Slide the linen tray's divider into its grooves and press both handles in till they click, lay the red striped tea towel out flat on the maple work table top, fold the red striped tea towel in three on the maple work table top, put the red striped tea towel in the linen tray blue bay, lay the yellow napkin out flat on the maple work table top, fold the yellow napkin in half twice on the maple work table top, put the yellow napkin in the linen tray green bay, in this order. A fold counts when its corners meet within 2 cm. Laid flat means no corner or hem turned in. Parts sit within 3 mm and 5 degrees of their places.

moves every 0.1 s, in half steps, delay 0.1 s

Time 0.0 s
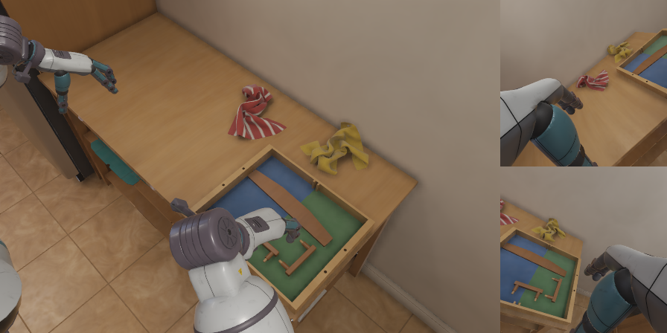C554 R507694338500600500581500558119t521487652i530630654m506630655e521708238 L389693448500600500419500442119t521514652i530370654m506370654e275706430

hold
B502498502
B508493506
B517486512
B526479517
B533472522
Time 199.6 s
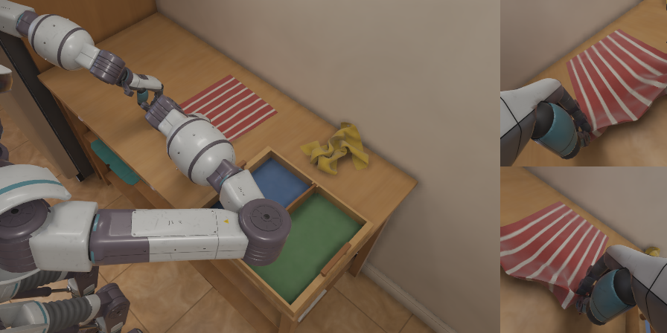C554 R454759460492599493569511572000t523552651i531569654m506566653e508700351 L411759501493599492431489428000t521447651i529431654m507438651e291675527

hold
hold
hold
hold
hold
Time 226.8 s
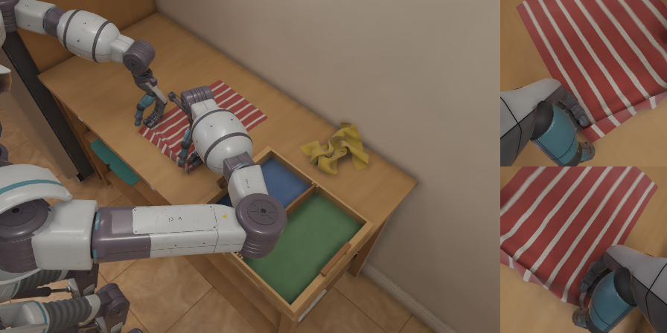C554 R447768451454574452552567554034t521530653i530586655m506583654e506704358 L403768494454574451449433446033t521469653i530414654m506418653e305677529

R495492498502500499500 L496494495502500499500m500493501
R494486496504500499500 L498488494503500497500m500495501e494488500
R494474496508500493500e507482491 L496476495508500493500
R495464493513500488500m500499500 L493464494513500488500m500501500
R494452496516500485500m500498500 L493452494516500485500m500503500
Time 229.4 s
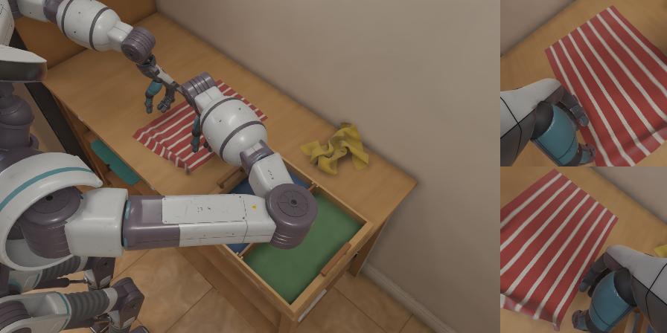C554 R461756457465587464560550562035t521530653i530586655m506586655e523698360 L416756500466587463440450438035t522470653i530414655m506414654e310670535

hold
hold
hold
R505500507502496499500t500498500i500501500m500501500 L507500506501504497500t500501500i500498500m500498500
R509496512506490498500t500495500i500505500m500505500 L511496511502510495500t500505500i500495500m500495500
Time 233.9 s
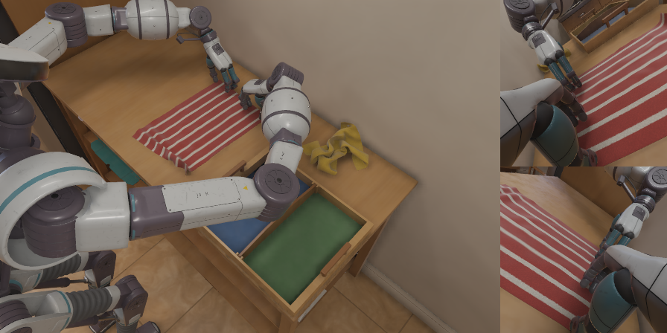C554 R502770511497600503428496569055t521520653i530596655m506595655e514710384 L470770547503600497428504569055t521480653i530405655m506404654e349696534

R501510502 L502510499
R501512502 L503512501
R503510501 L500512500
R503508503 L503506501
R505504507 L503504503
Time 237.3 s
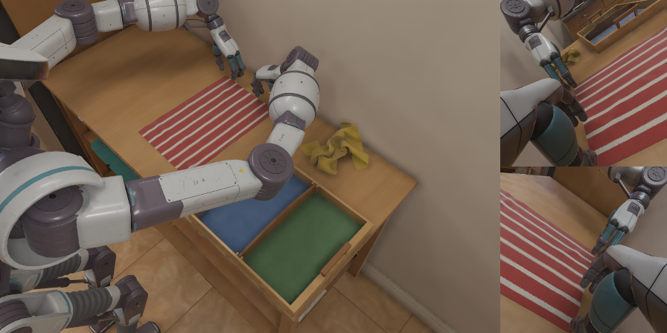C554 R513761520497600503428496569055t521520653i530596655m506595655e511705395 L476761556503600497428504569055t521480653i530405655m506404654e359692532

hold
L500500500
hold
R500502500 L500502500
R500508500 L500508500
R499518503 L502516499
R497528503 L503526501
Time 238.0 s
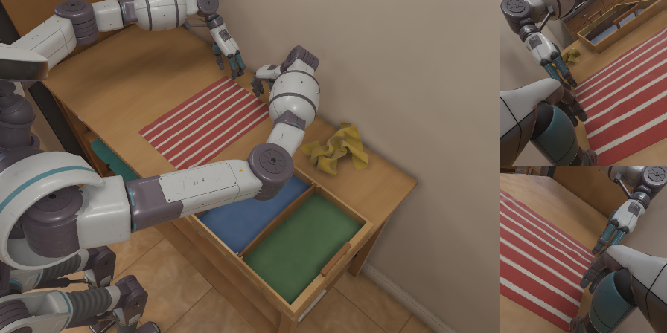C554 R513761520497600503428496569055t521520653i530596655m506595655e511705395 L476761556503600497428504569055t521480653i530405655m506404654e359692532

R498532505 L504532500
R497534503e495510504 L504536500e511512496
R497530503 L504532500
R498526501 L503524501
R500518500 L500518500
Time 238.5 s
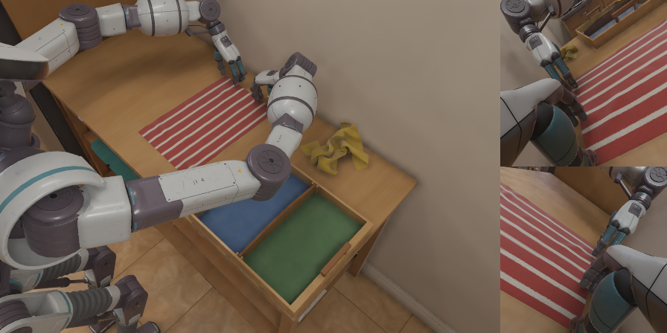C554 R512769521497600503428496569055t521520653i530596655m506595655e509708397 L477769557503600497428504569055t521480653i530405655m506404654e361696531

R499516498 L498514501
R500510500 L498512501
R498508501 L500510500
R500506500
R500506500 L501506502
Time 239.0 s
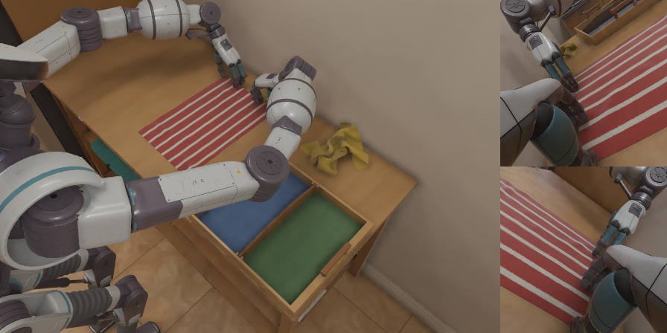C554 R512772521497600503428496569056t521520653i530596655m506595655e508710397 L477772557503600497428504569055t521480653i530405655m506404654e362697531

hold
Rt501501500
hold
Rt501502500i500498500m500498500 Lt500498500i500502500m500501500
R499506503m500499500 L500506500
R497506503t501508499i500494499m500497499 L502504499t500492499i500506499m500502499
Rt501518497i500489498m500494498 L503504497t500497500i500503500m500502500
R497506503t502522497i500488498m500493499 L505504496t500496500i500504500m500504500
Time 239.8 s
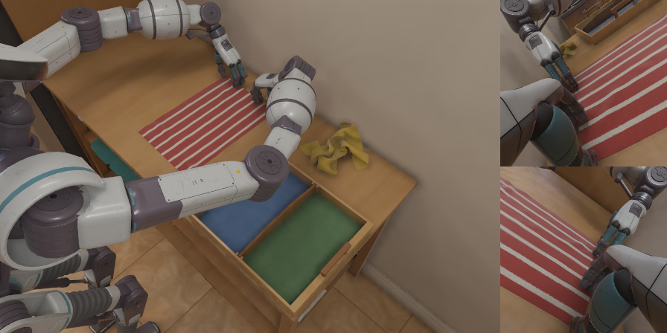C554 R512772521498600503428497569053t521520653i530593655m506594654e508709398 L477772557503600497428504569052t522478653i530407655m506405654e362697530

R498504505t502526494i500485497m500491498 Lt500497501i500503501
R496502506t502522494i500485496m500490498 L504504499i500504500m500504500
Ri500488497m500491498 Lt500496500i500504499m500504500
R497500503t500507499i500493499m500493500 L503504497t500495500i500504500m500504501
R497500503t499501502 L503504497t500495500i500504500m500504501
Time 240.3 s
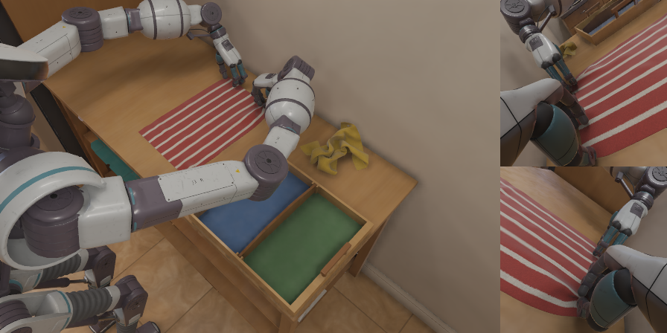C554 R511773522497600503428496569003t524553646i530572650m506581651e508710398 L478772556503600497428504569042t522474654i530413655m506411654e363697530

R497500503t499498502i500499501m500497501 L505504496t500495500i500504500m500505500
R497500503t499498502i500499501m500497500 L505504496t500495500i500504500m500506500
R497500503t499497502m500497501 Lt500495500i500504500m500506500
R497502503t499497502i500500501 L502504495t500495500i500504500m500505500
R497502503t500499501i500499501m500498501 L502504495t500495500i500505500m500505500
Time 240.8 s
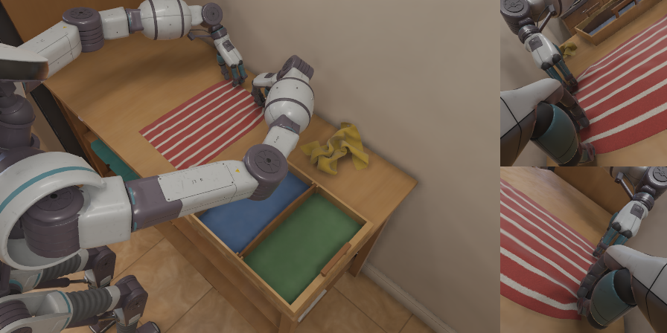C554 R510772523497600503428496569000t523551649i530570651m506575653e508710399 L479772555503600497428504569028t521467654i530420655m506419655e363698530

Rt500501500i500498500m500498500 L504504494t500495500i500504500m500504500
R499500503t501504499i500496499m500497499 Lt500494500i500505500m500505500
R499500503t501509497i500493498m500495498 L505506496t500494500
R497500503t501512496i500492497m500495498 L504506494t500494500i500504500m500504500
R497500503t502516494i499489496m500494498 Lt500494500i500504500m500504500
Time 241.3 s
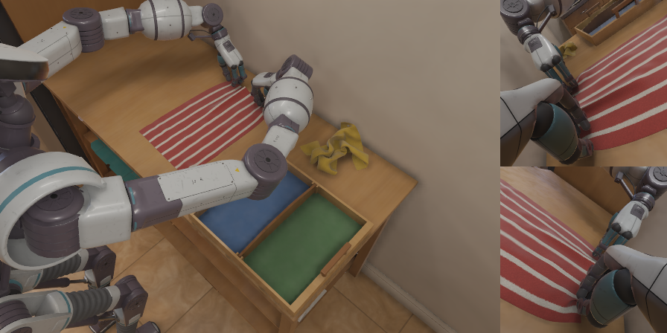C554 R510772523497600503428496569000t523553649i530567652m506570652e507710399 L479772555503600497428504569014t521460654i530426655m506426655e364698530

Rt502516494i499488496m500495499 L503506497t501493498i500505499m500503499
R499500503t502515493 L503506497t502484495i500511497m500506498
R497502503t503516493i500486494m500496499 L505504496t503477491i500515494m500509496
Ri500485494
hold
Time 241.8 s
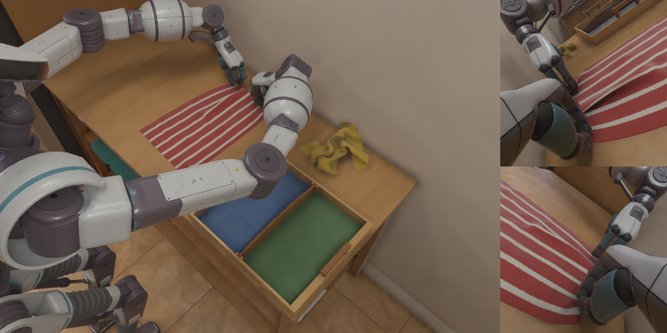C554 R509772524497600503428496569000t521556649i529567653m506565651e507710400 L480773554503600497428504569000t522447650i530435653m506433653e364698530

Rt503517493m500497499 Lt502487495i499510496
hold
Ri499485494 Lt500507504i499498502m500498503
Rt503518492m501496499 Lt500505504i500501502m500500503
Lt500503503i500502501
Ri500484494 Lt500498501i500506500m500504501
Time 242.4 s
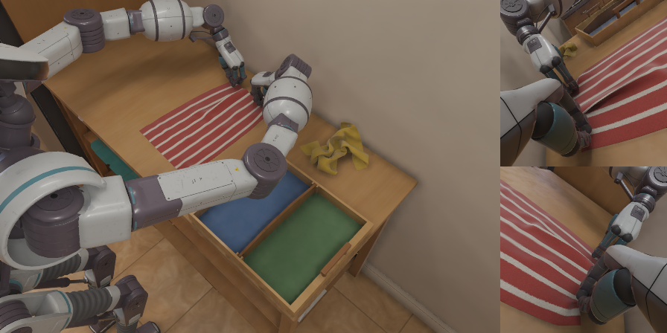C554 R509772524497600503428496569000t521556649i529567653m506564651e507710400 L480772554503600497428504569000t521449653i530433655m506435654e364698530

Lt500496500i500506499m500504500
Ri500484493 Lt501495498i499506498m500502499
Rt503519492i499484493m500496498 Lt502485495i499512495m500505497
Lt503476491i499518493m501508496
Lt503475490i499518492m501508496
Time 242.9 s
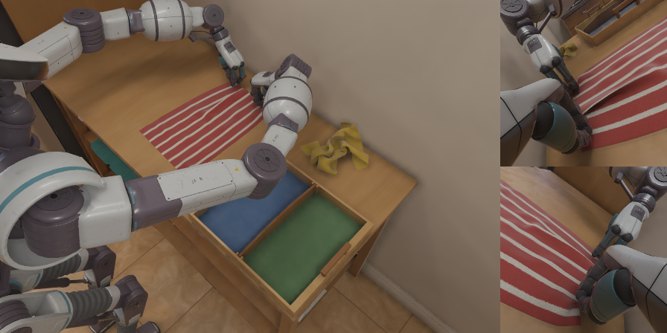C554 R509772524497600503428496569000t521556650i530566653m506563651e507710400 L480772554503600497428504569000t521447653i531436655m506439654e364698530

Rt504520491 L498502501t503483493i498513494m501503497
L497502503t501492497i497506497m500501499
Ri500483493 L496502506t501504500i500495500m499494500
L494502507t501503501i500500499m499497501
Rm500496498 L494502507t501507501i500497500m500494501
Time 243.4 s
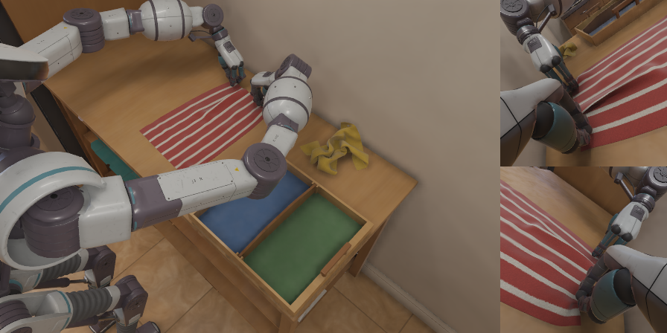C554 R509772524497600503428496569000t522556650i531566654m506563651e507710400 L479772554503600497428504569000t521447652i531433655m506436654e364698530

L493502505i499500500m500498501
Rt503520491i497484493 L495502504t502510501i499497500m500495500
L493504505t502507501i500500499m500499500
L494504507t501509501i500496500m500496500e497494503
Rm501496498 L494504507i500498500m500499500
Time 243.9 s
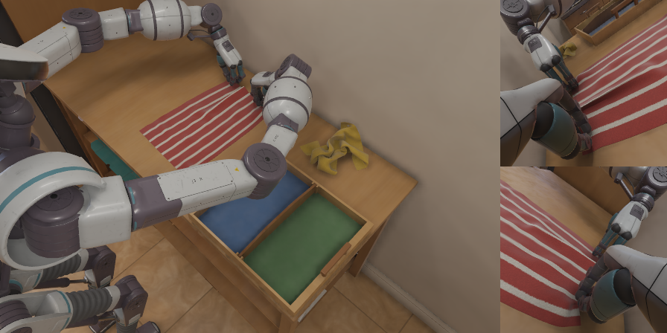C554 R509772524497600503428496569000t521556650i531566654m506563651e507710400 L478772555503600497428504569002t522454653i530432654m506431655e363698530

L494504507t500510500i500495500m500495500
L494504507t500513500i500493500m500493500
R501502502 L494504507t500516500i500490500m500490500
Lt500519499i500489500m500489500
Lt500520499i500489500m500489500
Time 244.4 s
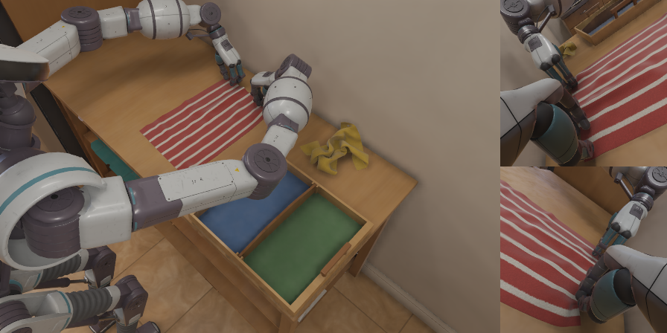C554 R509772524497600503428496569000t521556650i530566654m507563651e507710400 L477772556503600497428504569024t522466652i530422654m506422655e362697531

Lt500520499i500488500m500489500
Lt500515499m500492500
Lt500510500
Lt499504501
Lt499500501
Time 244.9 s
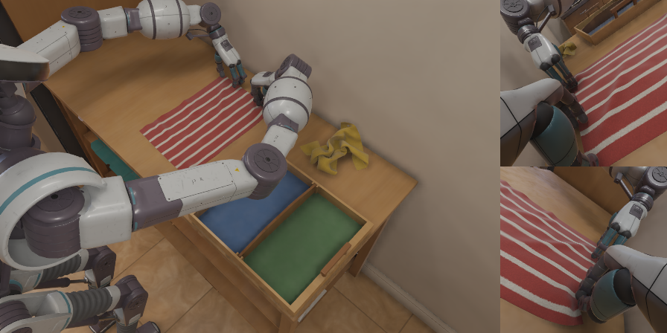C554 R509772524497600503428496569000t521556650i530566654m507563651e507710400 L477772556503600497428504569057t522486651i530408654m506409655e362697531

Lt499499502
Lt499497502
Lt499496502
Lt499495501
L501506502t499494500
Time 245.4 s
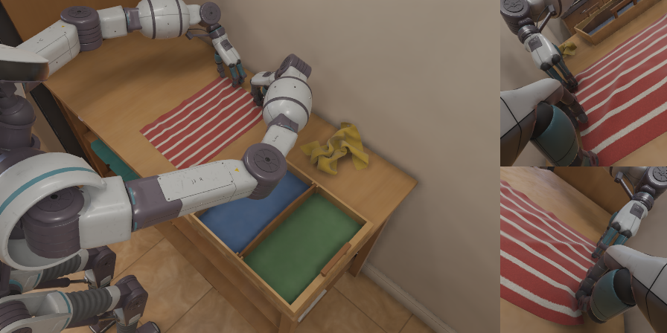C554 R509772524497600503428496569000t521556650i530566654m507563651e507710400 L477772557503600498428504569052t522481654i530408654m506408655e362697531

Lt499494500
L502506499500500500500t499494500
Lt499494500
L502506499501500502500t499494499
L502508499503500503500t500495499
Lt500496499
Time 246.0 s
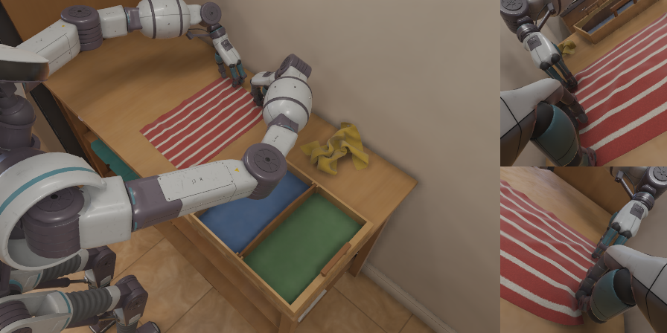C554 R509772524497600503428496569000t521556650i530566654m507563651e507710400 L477772557501600499427502569047t520476653i530408654m506408655e362697531

L501506497501502502500
hold
L502504499500500500500t501499500
Lt501500500
hold
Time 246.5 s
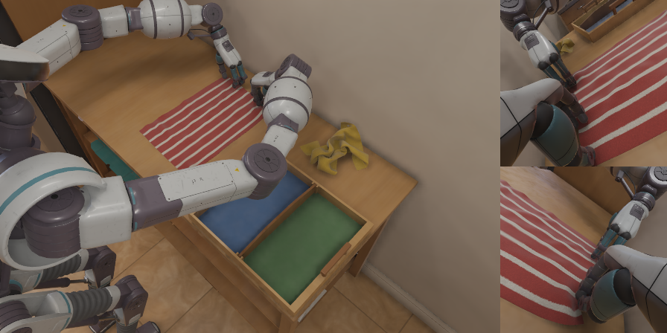C554 R509772524497600503428496569000t521556650i530566654m507563651e507710400 L477772556500600500428500569045t521474653i530408654m506409654e363696531

Lt501501500m500499500
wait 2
L500504500t501500500i500502500m500501500
L502504499t501495500i500503500
L503504497t501487498i500508499m500504499
L503504497t502478495i500513497m500507498
L506504498t502478495i500514497m500508498
L506502498t502485496i500511498m500507499
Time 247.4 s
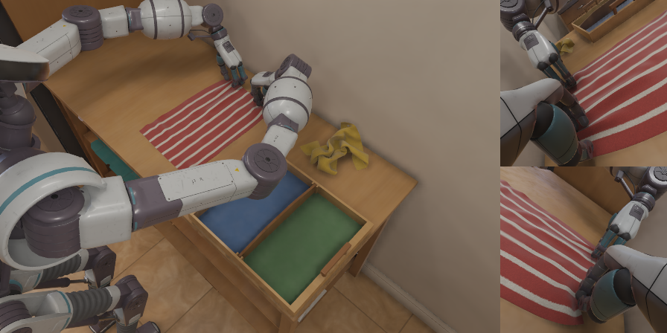C554 R509772524497600503428496569000t521556650i530566654m507563651e507710400 L478773555500600500428500569022t522459650i530419653m506414653e363696531

L506500498t501491498i500507499m500506500
L505500496t500495499i500505499m500505500
L503500497t500497500m500505500
L503500497i500503500
L503500497t499500501m500503500
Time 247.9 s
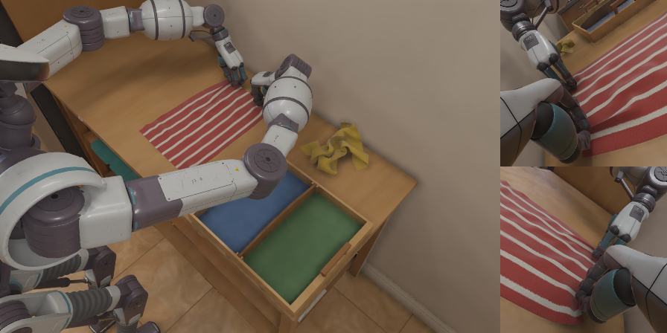C554 R509772524497600503428496569000t521556650i530566654m507563651e507710400 L479773555500600500428500569002t523448648i530427651m506423652e364696530

hold
L503500497m500502500
L504500499t500497499i500504499m500502500
L505500496t500495499i500505499m500503500
L505500496t501492498i500506499m500503500
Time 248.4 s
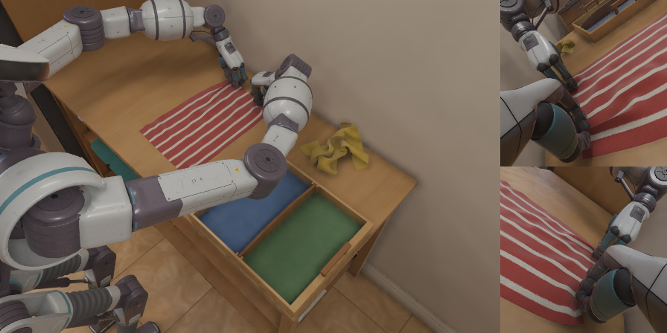C554 R509772524497600503428496569000t521556650i530566654m507563651e507710400 L480773554500600500428500569001t523449649i530428652m506426652e364696530

Lt501490497i499508498m500504499
L503502497t501489496i499509497m501504499
L503502497t501488496i499510497m501504499
L502502495i500511497
L503500497m500504499
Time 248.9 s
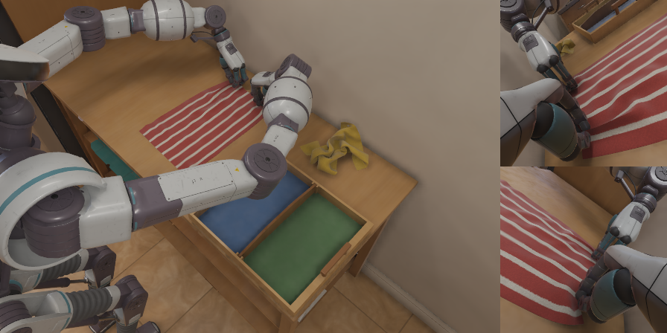C554 R509772524497600503428496569000t521556650i530566654m507563651e507710400 L480772553500600500428500569000t523448650i529428653m506429653e365697530

L503500497t501487495i500512496
L503502497t501486495m500504499
hold
hold
Lt501485494i500513495m500504498
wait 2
R500498500 L500498500
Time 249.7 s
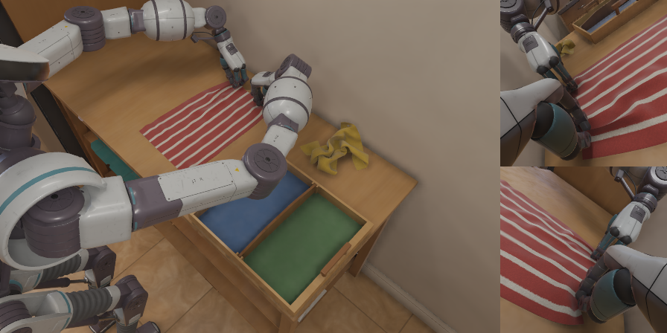C554 R509772524497600503428496569000t521556650i530566654m507563651e507710400 L481772552500600500428500569000t523449650i530429654m506430653e365697530

R499494498 L499494498502500499500
R499486498502500499500e509488490 L499488498
R497478499504500499500 L499480496504500499500
R497474499503500497500 L497474497503500497500e486480508
R497474497503500497500 L497472497503500497500
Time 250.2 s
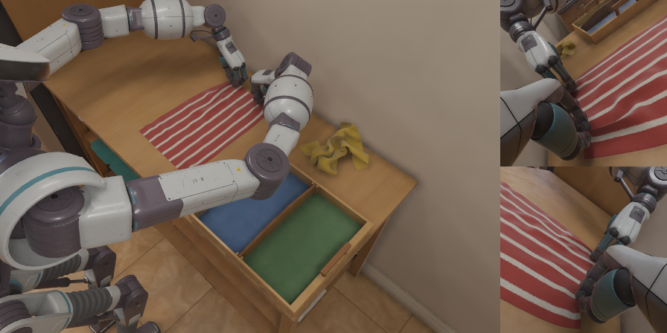C554 R509769524498600504428496569000t521556650i530566654m507563651e509709398 L481769552501600502428499569000t523448650i530429654m506430653e363695531

R499476496503500497500 L496474501t501485495
R499480496 L499478498501500497500
R499484498502500499500 L499484498501500497500
R500488500502500499500 L499490498t501485494m500505498
R498494501 Li499514495
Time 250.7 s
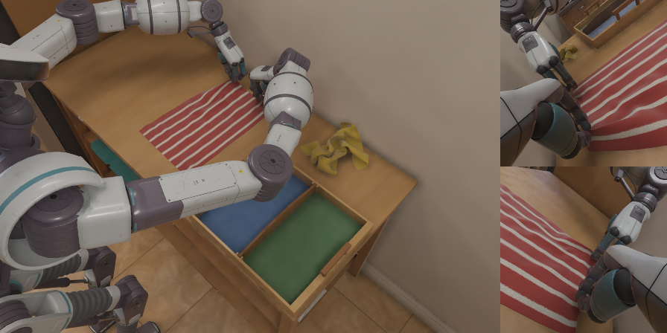C554 R508764523500600506428496569000t521556650i530566654m507563651e510706396 L480764552503600504428500569000t523448651i530428654m506430653e360692532

L500498500
hold
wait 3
R500502500t503516493i499487494m500498499
Rt501497500i499502499m499510502
R501504502498500501500t500476504i500521502m499521503
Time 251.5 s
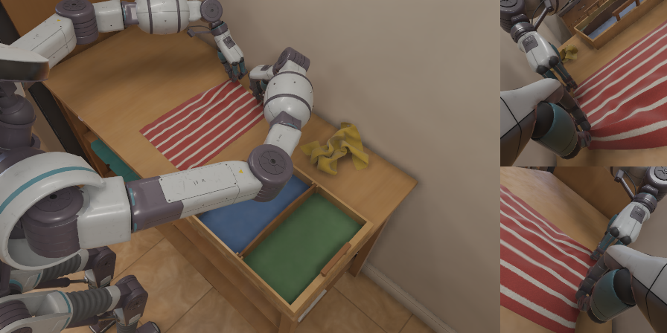C554 R508764523500600507428496569000t521556650i530566654m507563652e511706395 L480764551503600503428500569000t523448651i530428654m506431653e360691532

R503504501496500500500t500470504i500524501m499527503
R503504501496500500500t500473503
R501504502496500500500t500486500
R501506502496500500500
R501506504496500500500
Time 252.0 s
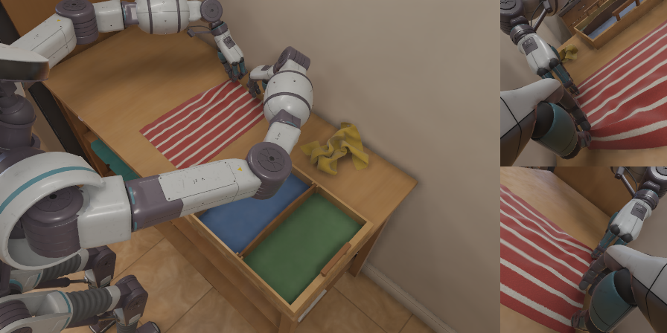C554 R509765524500600504428498569044t521526654i530591655m505591655e510706397 L480764551503600503428500569000t523448651i530428654m506431653e360691532

R503506503496500500500t500499500
R501508502496500501500
R503512501
R503516501498500501500
R503518501
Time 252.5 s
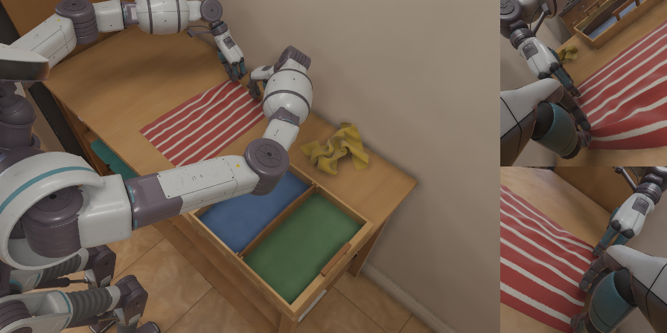C554 R509767524500600501428499569047t521524653i530591655m505591655e508706400 L480764551503600503428500569000t523448651i530428654m506431653e360691532

R500520500
R500518500
R500514500
R501512502
R500512500
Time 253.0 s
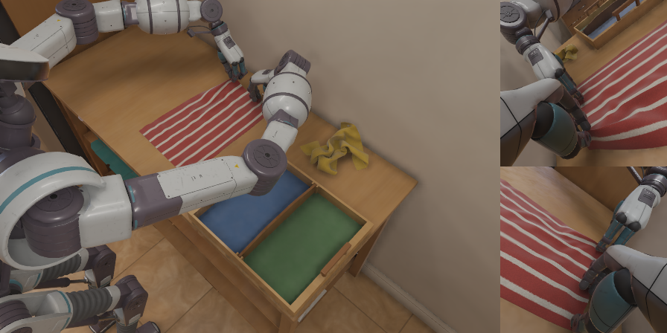C554 R509771524500600500428500569047t521524653i530591655m505591655e507708401 L480764551503600503428500569000t523448651i530428654m506431653e360691532

R500510500
R500508500
hold
Ri499501500
Rm501501500
hold
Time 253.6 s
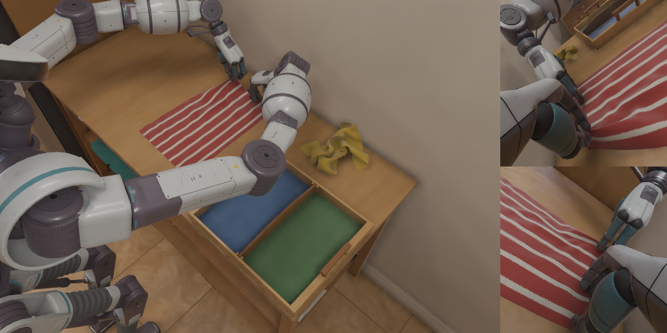C554 R509772524500600500428500569047t521524653i529591655m506592655e507709401 L480764551503600503428500569000t523448651i530428654m506431653e360691532

hold
R498508501t500503500i500499500m500499500
Rt500508499i500495499m500497499
R495508504t501517497i500490498m500494499
R495508504t502525494i500484497m500492498
R495508504t503527493i500483496m500490498
R497506503t502520494i500486497m500491498
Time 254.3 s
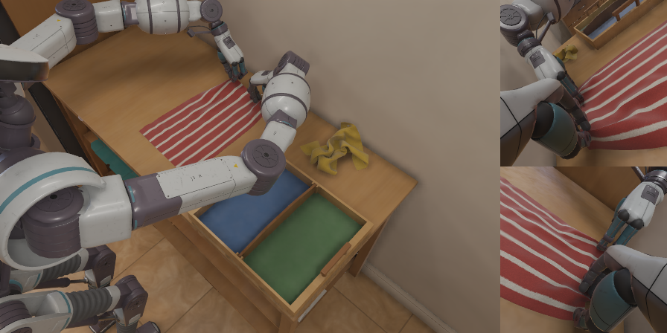C554 R509772525500600500427500569025t522539651i529582653m506586653e506709402 L480764551503600503428500569000t523448651i530428654m506431653e360691532

Rt501509498m500493499
R498502501t500502500
R498502501t499499501i500497500m500498501
R497502503t499497502i500498501
R497502503t499496502i500500501
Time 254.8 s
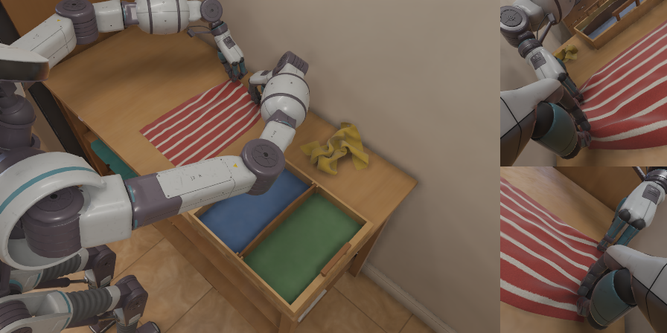C554 R508773526500600500428500569002t523552648i529572651m506577652e506709402 L480764551503600503428500569000t523448651i530428654m506431653e360691532

R497502503i500500501m500499501
R497502503t500498501
R498502505t500500501
R497502503t500504499i500497499m500498500
R497502503t501508498i500495499m500497500
